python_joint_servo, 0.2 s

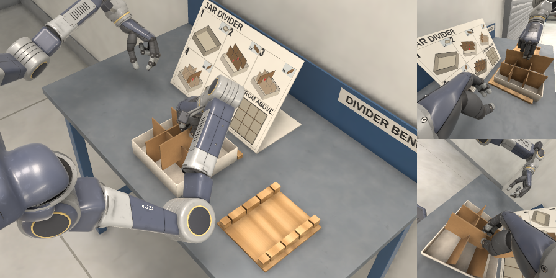R joints 21 59 -47 70 76 -91 -53, 539 -60 129, -1 2 -100, 5 100 2, 0, tips 14 39 123, 23 54 125, 6 54 124, -10 43 56, -22 42 51. L joints 29 69 -33 37 78 -96 -35, 605 230 156, -37 -38 -85, -73 69 1, 21, tips 15 -29 125, 24 -65 126, 7 -65 125, -10 -41 66, -21 -39 60. Torso joints 606. Base. Camera -67 -786 1074, 47 51 -72, 74 -68 0
right.servo_j([0.368, 1.037, -0.828, 1.215, 1.318, -1.583, -0.933])
right.gripper.move(0.000)
right.move_thumb(0.014, 0.039, 0.123)
right.move_index(0.023, 0.054, 0.125)
right.move_middle(0.006, 0.054, 0.124)
right.move_ring(-0.010, 0.043, 0.056)
right.move_little(-0.022, 0.042, 0.051)
left.servo_j([0.512, 1.211, -0.575, 0.641, 1.366, -1.680, -0.611])
left.gripper.move(0.021)
left.move_thumb(0.015, -0.029, 0.125)
left.move_index(0.024, -0.065, 0.126)
left.move_middle(0.007, -0.065, 0.125)
left.move_ring(-0.010, -0.041, 0.066)
left.move_little(-0.021, -0.039, 0.060)
torso.move(0.606)
base.move(0.000, 0.000, 0.000)

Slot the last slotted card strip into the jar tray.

right.servo_j([0.368, 1.032, -0.830, 1.215, 1.315, -1.579, -0.936])
right.move_thumb(0.014, 0.043, 0.121)
right.move_index(0.023, 0.052, 0.124)
right.move_middle(0.006, 0.051, 0.123)
right.move_ring(-0.011, 0.042, 0.056)
right.move_little(-0.021, 0.042, 0.051)
left.move_ring(-0.010, -0.041, 0.065)
left.move_little(-0.021, -0.039, 0.059)
